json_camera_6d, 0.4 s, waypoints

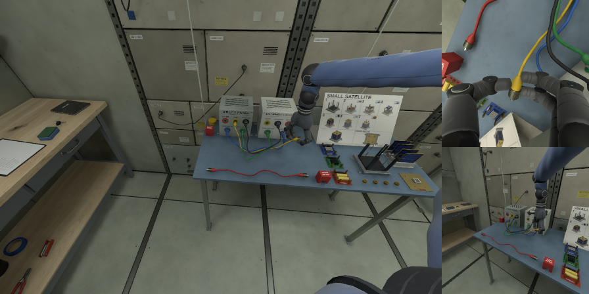R 407 -32 963, 6 75 66, -50 -55 67, 13, tips 0 -18 157, 15 16 158, -15 19 160. Base. Camera 758, -1 -72 -70
{"arm": {"position": [0.407, -0.032, 0.963], "rotation": [-0.865, 0.367, -0.342, -0.499, -0.551, 0.669], "gripper": 0.013, "thumb": [0.000, -0.018, 0.157], "index": [0.015, 0.016, 0.158], "middle": [-0.015, 0.019, 0.160]}, "base": [0.000, 0.000, 0.000]}

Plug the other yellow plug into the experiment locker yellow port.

{"arm": {"position": [0.360, -0.072, 0.956], "rotation": [-0.629, 0.555, -0.545, -0.769, -0.344, 0.538], "gripper": 0.000, "thumb": [0.000, -0.010, 0.153], "index": [0.015, 0.010, 0.156], "middle": [-0.015, 0.010, 0.156]}, "base": [0.000, 0.000, 0.000]}
